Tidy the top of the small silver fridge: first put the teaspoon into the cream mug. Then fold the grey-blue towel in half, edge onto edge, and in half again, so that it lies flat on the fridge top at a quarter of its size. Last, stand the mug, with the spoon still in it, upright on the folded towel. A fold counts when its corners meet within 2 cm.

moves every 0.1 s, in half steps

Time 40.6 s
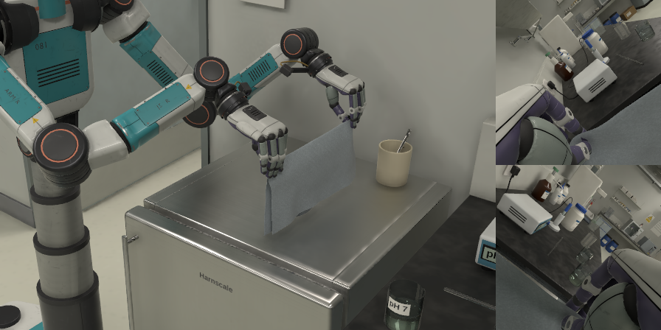C526 R516646539523596483576472442000t516535622i522549619m504547623r488548619l472550606e417633522 L560646597523596482424529558000t517454620i521441622m502451623r487451619l472448607e472655647

hold
hold
hold
hold
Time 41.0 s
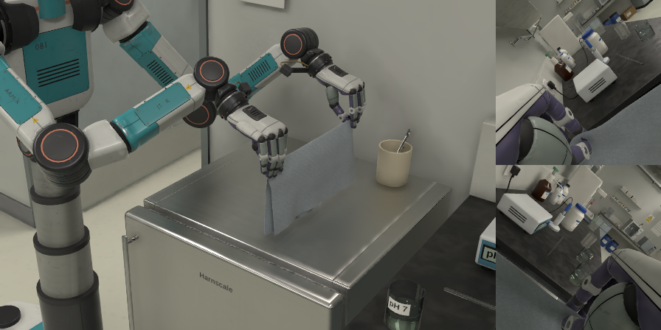C526 R516646539523596483576472442000t516535622i522549619m504547623r488548619l472550606e417633522 L560646597523596482424529558000t517454620i521441622m502451623r487451619l472448607e472655647

hold
hold
hold
hold
hold
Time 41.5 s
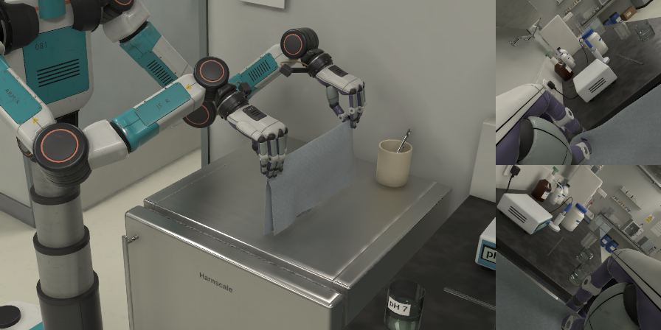C526 R516646539523596483576472442000t516535622i522549619m504547623r488548619l472550606e417633522 L560646597523596482424529558000t517454620i521441622m502451623r487451619l472448607e472655647

hold
R491518504 L492518507
R483534511498500501500 L483534516500498500500
R472544520 L471542525e457530516
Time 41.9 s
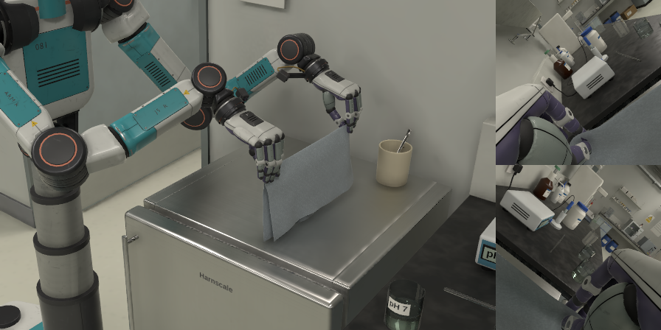C526 R514651541523596483576471442000t516535622i522549619m504547623r488548619l472550606e416635523 L558650599523596482423529557000t517454620i521441622m502451623r487451619l472448607e470657648

R461546527499500498500 L461544531499500498500
R454548530 L456546535
R453546532499500498500e468532500 L454546536499500498500
R453548532e470530501 L456546535
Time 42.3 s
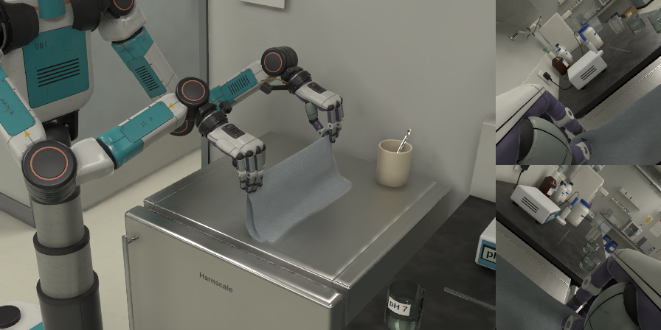C526 R507659546524595482576470442000t516535622i522549619m504547623r488548619l472550606e410642523 L550659605524595481424530557000t517454620i521441622m502451623r487451619l472448607e458664653

R453548532498500501500e469530504 L456546535
R453548532498500501500 L454546536499500498500
R453546532499500498500 L454546536
R453548532499500498500 L454546536
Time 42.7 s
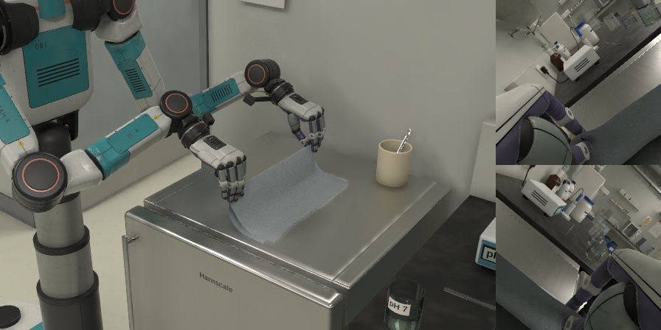C526 R496670554526595481576468443000t516535622i522549619m504547623r488548619l472550606e403648525 L540670613525595481424532557000t517454620i521441622m502451623r487451619l472448607e444669660

R453548532 L456546535499500498500
R453548532498500501500e471524509 L456548535
R455546531497500499500e473522509 L456546535
R459540527e474522511 L461540531500500500500
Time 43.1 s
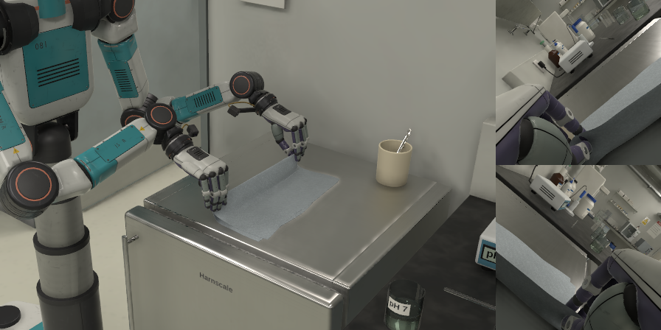C526 R487679561527594480575467443000t516535622i522549619m504547623r488548619l472550606e397654527 L531679619526594480425533557000t517454620i521441622m502451623r487451619l472448607e430671665

R466534523e478518509 L467532526499500498500e455498527
R479520513 L481518516e473496524
R491508504t504533483
hold
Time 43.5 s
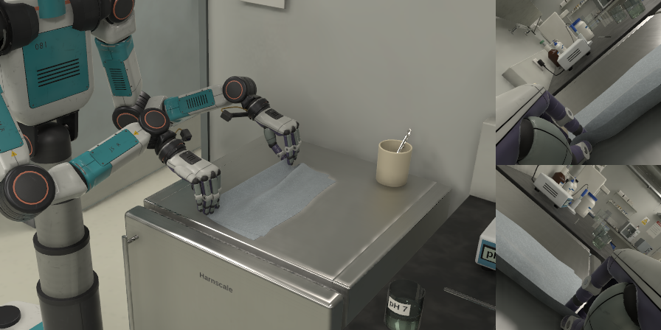C526 R484682564527594480575467443000t516535622i522549619m504547623r488548619l472550606e394656528 L528682622527594479425534557000t517454620i521441622m502451623r487451619l472448607e424670669

hold
hold
R506486493 L509484496501500502500
R517470484 L519466488
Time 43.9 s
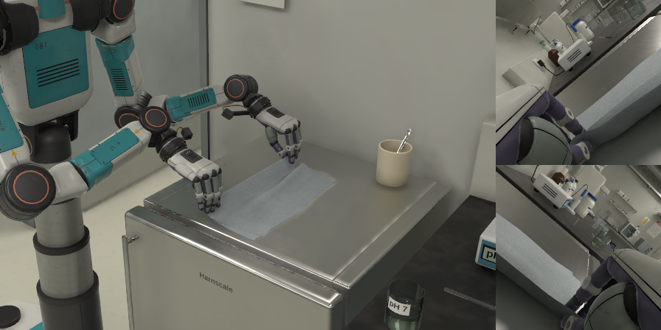C526 R485680563527594480575467443000t516535622i522549619m504547623r488548619l472550606e395656528 L529680621526594479425533557000t517454620i521441622m502451623r487451619l472448607e425670669

R526456479501500502500 L527452482503500501500
R529446475 L530446479503500501500i499516495
R533444474502500504500e531472485 L533442476
R534446471e533468485 L535444475502500504500t503474485m503510495l500501500
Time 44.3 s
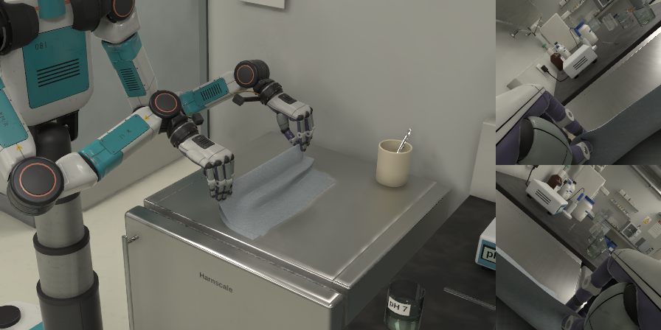C526 R492669558525595481576468443000t516535622i522549619m504547623r488548619l472550606e400651526 L536669616526595480425532557000t517454620i521441622m502452623r487451619l472448607e437669666

R537446470e530470488 L539446473t503473484i499517494m503511495r500501500l500502500
R537448470503500501500e529470491 L539448473503500501500
R539450469503500503500e529470491 L541450473503500501500t502473484r500501500
R538454467e529468492 L540452471r500501500
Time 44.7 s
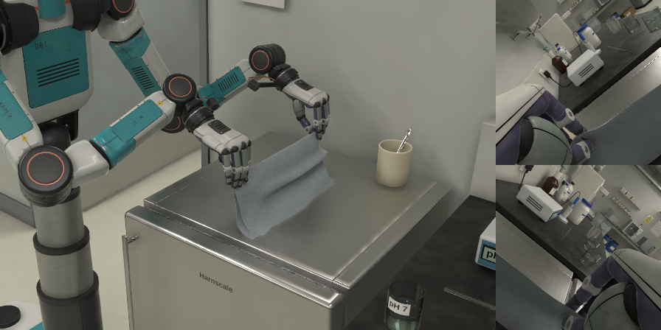C526 R500658551524596482576470443000t516535622i522549619m504547623r488548619l472550606e407645524 L544658609524595482424530558000t518454620i523441622m503452624r487452619l472450606e452665661

R535460470501500502500 L537458474501500502500
R527466476 L528466480503500501500
R514480488 L515480490
hold
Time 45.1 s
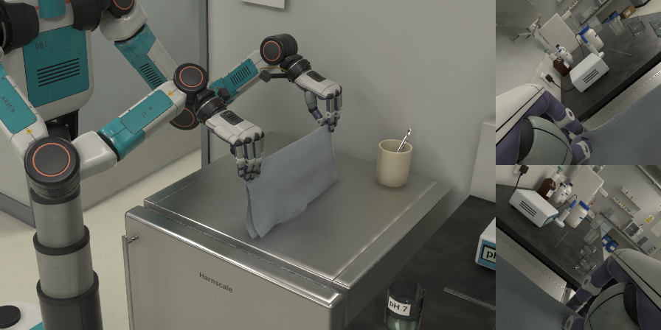C526 R505652547523596483576471442000t516535622i522549619m504547623r488548619l472550606e411640523 L549652606523596483424529558000t518453620i523440622m503452624r487452619l472450606e462661657

hold
hold
hold
R497502499
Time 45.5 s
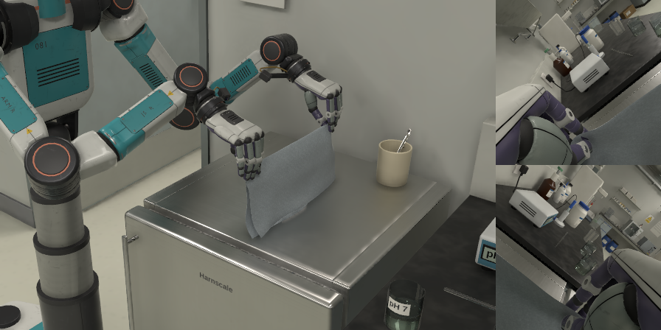C526 R505652547523596483576471442000t516535622i522549619m504547623r488548619l472550606e411640523 L549652606523596483424529558000t518453620i523440622m503452624r487452619l472450606e462661657

hold
hold
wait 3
R486510508 L487508510
R474520517 L475518519
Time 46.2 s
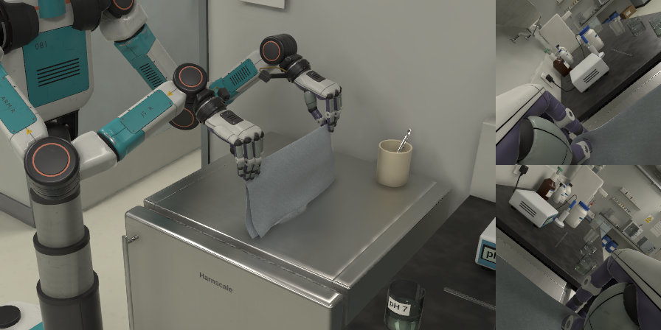C526 R505653548523596483576471442000t516535622i522549619m504547623r488548619l472550606e411640523 L549652606523596483424529558000t518453620i523440622m503452624r487452619l472450606e461661658

R468528522 L469526524
R468530522 L469530525e458520513
R468536522 L469534525
R468538522 L469538524497500499500
